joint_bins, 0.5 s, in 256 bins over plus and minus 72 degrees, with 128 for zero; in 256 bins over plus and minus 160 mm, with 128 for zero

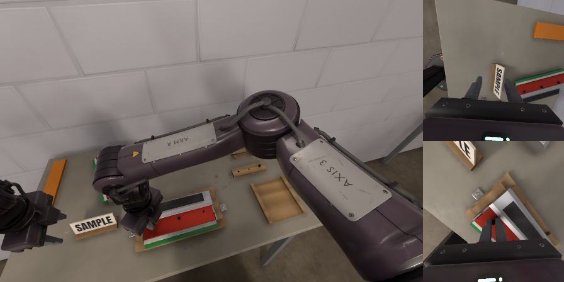R joints 93 -15 -108 81 -72 6 123, 366 147 55, 0 0 -100, 89 -46 0, 8. L joints 122 94 -123 131 -84 -9 47, 351 368 124, 15 3 -99, 97 17 16, 50. Torso joints 794. Base. Camera 134 -5 627, 69 -8 -72, -11 -99 0

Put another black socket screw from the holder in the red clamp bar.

122 129 135 125 121 122 188 54 128 128 129 128 127 128 128 116 126 128 128 128
